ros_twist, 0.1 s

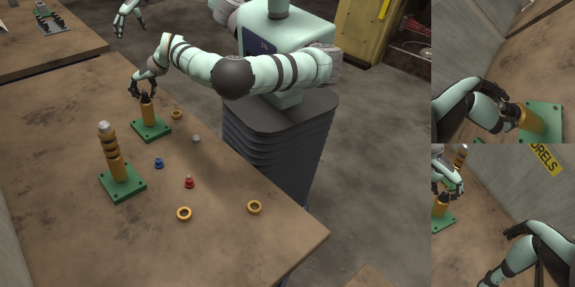R 424 -320 268, -1 0 -100, 98 20 -1, 81, tips 13 -10 103, 18 89 104, 3 89 105. L 477 -101 150, 3 -5 -100, -85 53 -5, 31, tips 12 -18 104, 20 -61 106, 4 -61 105. Base. Camera 692 733 705, -37 -63 -68, -87 50 0

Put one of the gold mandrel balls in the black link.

right_twist: {linear: {x: 0.000, y: 0.000, z: 0.000}, angular: {x: 0.00, y: 0.00, z: 0.00}}
right_gripper: {position: 0.081}
right_thumb: {thumb_x: 0.000, thumb_y: 0.000, thumb_z: 0.000}
right_index: {index_x: 0.000, index_y: 0.000, index_z: 0.000}
right_middle: {middle_x: 0.000, middle_y: 0.000, middle_z: 0.000}
left_twist: {linear: {x: 0.000, y: 0.003, z: 0.083}, angular: {x: 0.00, y: 0.00, z: 0.00}}
left_gripper: {position: 0.056}
left_thumb: {thumb_x: 0.000, thumb_y: 0.000, thumb_z: 0.000}
left_index: {index_x: 0.003, index_y: -0.014, index_z: 0.009}
left_middle: {middle_x: 0.001, middle_y: -0.016, middle_z: 0.001}
cmd_vel: {linear: {x: 0.000, y: 0.000}, angular: {z: 0.00}}
